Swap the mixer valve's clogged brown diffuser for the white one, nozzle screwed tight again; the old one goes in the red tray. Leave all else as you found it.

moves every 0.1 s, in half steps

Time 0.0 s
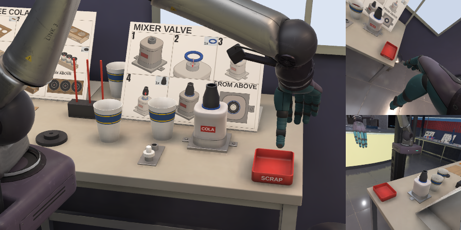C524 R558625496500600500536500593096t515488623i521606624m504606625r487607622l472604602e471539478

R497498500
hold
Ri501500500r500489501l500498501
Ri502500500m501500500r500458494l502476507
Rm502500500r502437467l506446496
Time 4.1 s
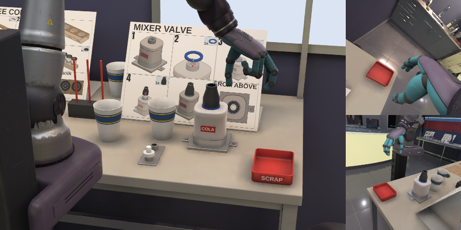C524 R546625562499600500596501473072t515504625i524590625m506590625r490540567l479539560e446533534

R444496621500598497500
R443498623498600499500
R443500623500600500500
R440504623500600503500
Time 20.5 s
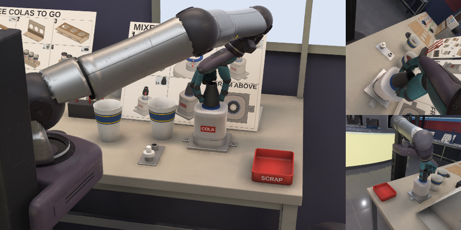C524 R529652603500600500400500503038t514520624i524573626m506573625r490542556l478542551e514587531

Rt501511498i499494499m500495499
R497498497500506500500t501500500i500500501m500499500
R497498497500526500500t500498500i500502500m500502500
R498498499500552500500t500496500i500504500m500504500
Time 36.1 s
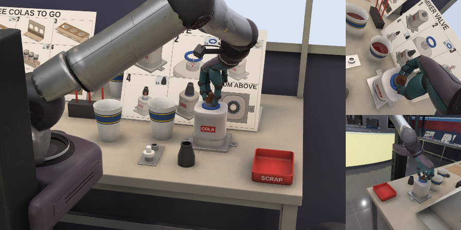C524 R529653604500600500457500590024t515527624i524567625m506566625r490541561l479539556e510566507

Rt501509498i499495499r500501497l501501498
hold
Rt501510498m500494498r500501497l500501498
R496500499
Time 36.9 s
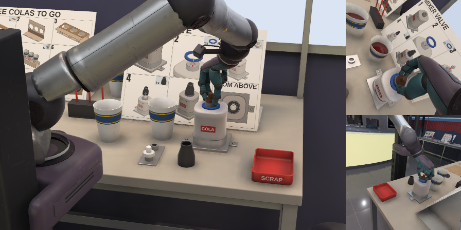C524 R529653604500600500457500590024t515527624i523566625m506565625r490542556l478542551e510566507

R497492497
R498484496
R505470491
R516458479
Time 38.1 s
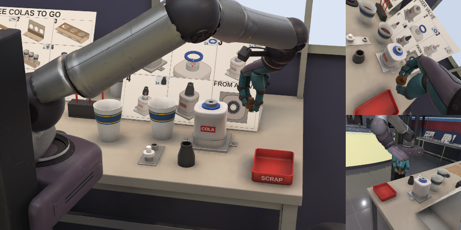C524 R554647576500600501457499590023t515527624i523566625m506565625r490542556l478542551e511568492

R576550413e525556469
R562576426e530564475
R543594448
R526596467
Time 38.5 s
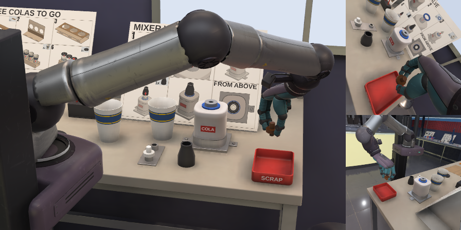C524 R565659564499600501457499590023t515527624i523566625m506565625r490542556l478542551e516578488

R512584484
R504566493
R500540497
R498520499
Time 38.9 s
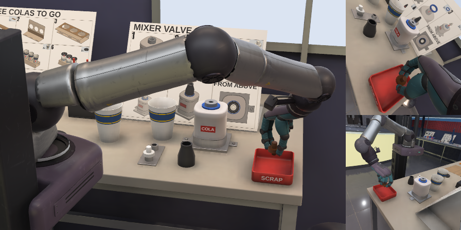C524 R566670563500600500457500590023t515527624i523566625m506565625r490542556l478542551e518585488

hold
hold
hold
R498512499
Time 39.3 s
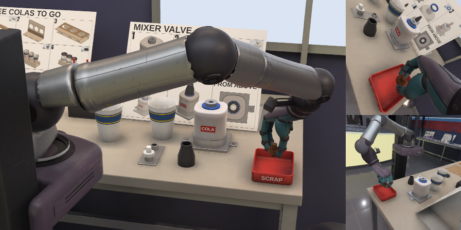C524 R566671563500600500457500590023t515527624i523566625m506565625r490542556l478542551e519585488

R498526499
R498542499
R498546499
R497540497
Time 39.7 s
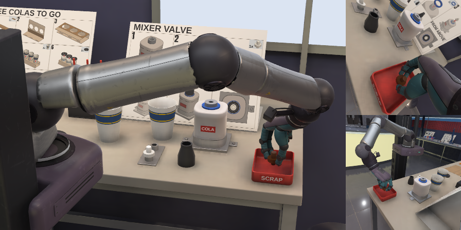C524 R566677563500600500457500590023t515527624i523566625m506565625r490542556l478542551e520588488

R497528497
R498514499
R498506499
hold
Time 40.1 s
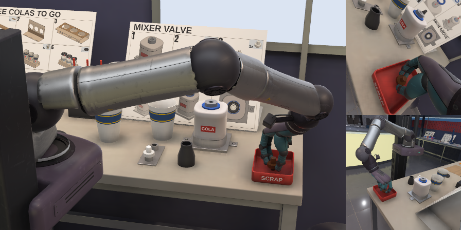C524 R566680563500600500457500590023t515527624i523566625m506565625r490542556l478542551e520591489

hold
hold
Rt500505499i500497499m500497499
Rt499500500i500499500m500499500
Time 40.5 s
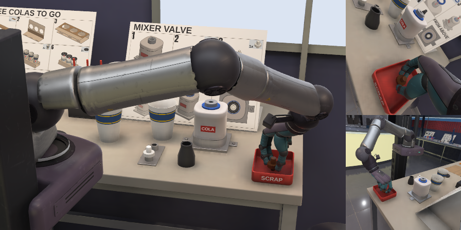C524 R566680563500600500457500590024t515527624i524566625m506565625r490542556l478542551e520591489

Rt500498500i500502500m500502500
R497496500t500496500i500505500m500505500
R497490500t500490500i500511500m500512500r500499502l500499501
R497480500t500485500i500515500m500516500r501497503l501498505
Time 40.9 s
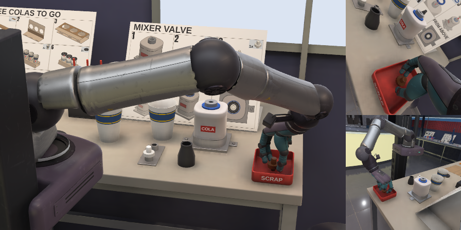C524 R566680563500600500457500590041t515519624i524575625m506574625r490542557l478541552e520590489

R496460499t500489500r500499506l500499503
R490442499r500499504l501498503
R465430504l501498503
R434430509r500500502
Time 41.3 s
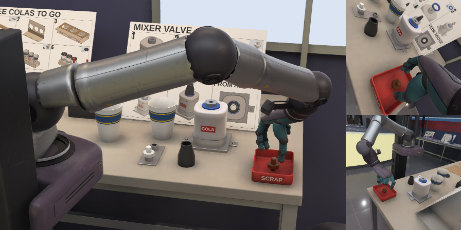C524 R564671563500600500457500590058t515511624i524583625m506583625r490540562l479539557e518585487

R399444515r500500502
R374462520r500500502l500500502
R360478521r500500502e458432472
R354490521r500500502e460440476
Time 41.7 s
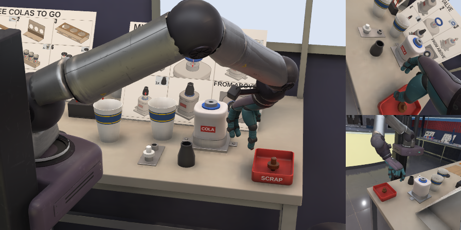C524 R543665566500600500457500590058t515510624i524583625m506583625r490540565l479538559e512572483

R354496521l500501501e464446484
R353498522e464448492
R353498522e466450502
R353498522e467454508
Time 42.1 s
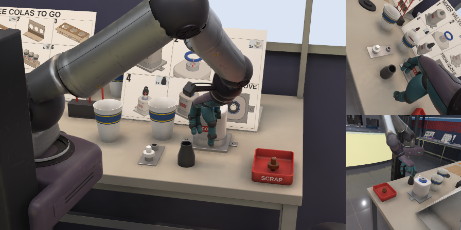C524 R519664570500600500457500590058t515510624i524583625m506583625r490540566l478539560e506563481

R355500522
R357504521
R371510520
R390516516
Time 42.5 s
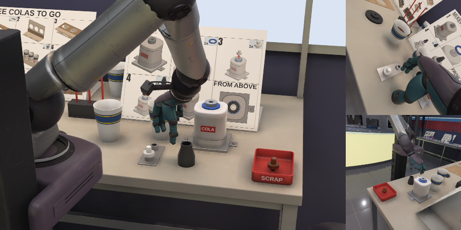C524 R496665574500600500457500590058t515510624i524583625m506583625r490540566l478539560e501556485

R421524511
R449526506
R473520503
hold
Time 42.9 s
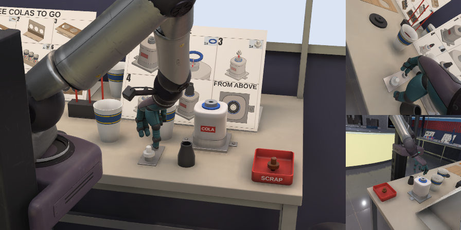C524 R488669575500600500457500590058t515510624i524583625m506583625r490540566l478539560e501555489

hold
hold
R497512503t500505500i500495500m500495500
R495526506
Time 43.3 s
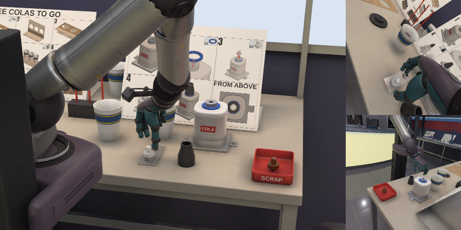C524 R488670575500600500457500590053t515513624i524581625m506581625r490540566l478539560e502556489

R495542506t500505500i500495500m500495500
R496548505t500504500i500495500m500495500
R497544500t500504500i500495500m500495500
R497532500t500504500i500496500m500495500
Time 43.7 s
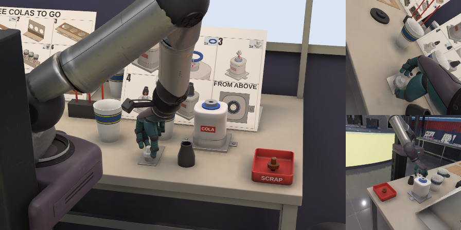C524 R487678576500600500457500590041t515518624i524574625m506574625r490540566l478539560e506561493

R498518499t500504500i500496500m500495500
Rt500504500i500496500m500495500
Rt500504500i500496500m500495500
Rt500504500i500496500m500495500
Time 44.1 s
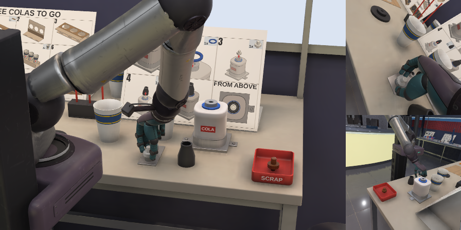C524 R487680576500600500457500590031t515523624i524569625m506568625r490540566l478539560e508563494

Rt500504500i500496500m500495500
Rt500505500i500496500m500495500
Rt500502500i500496500m500499500
Rt499500500i500496500m500501500
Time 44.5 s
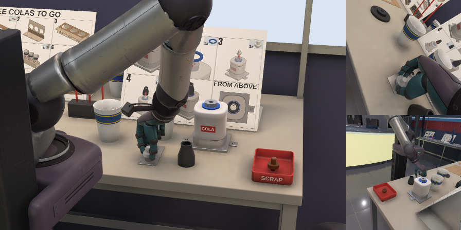C524 R487680576500600500457500590026t515525625i524565625m506565626r490540566l478539560e508563494

Rt500504499i500499500m500498499
Rt501509498i500499499m500495498r500501499l501500499
Rm500496499r500500497l501500497
Rt501509498i499497499m500496499
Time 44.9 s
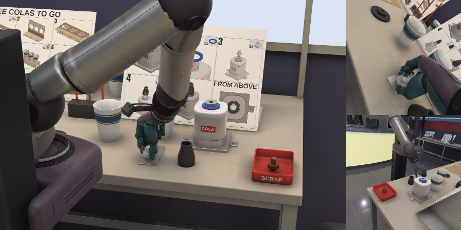C524 R487680576500600500457500590024t516526624i524566625m506565625r490540564l479539558e508563494

Ri499496499r500500497l500500497
Rm500495498r500500497
R498496499t500509498r500500497l501501498
R498488499r500500497l501501498
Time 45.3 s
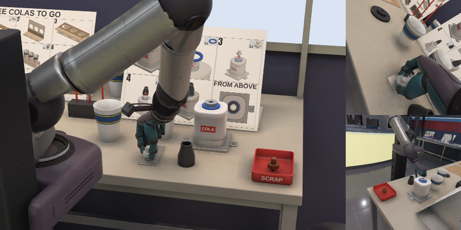C524 R487679576500600500457500590024t516526624i524566625m506565625r490540560l479540555e508563494

R498474499l500501498
R498458499i499495499m500495498r500501497l500500498
R502436501l500500498
R506416502t500510498l500501498
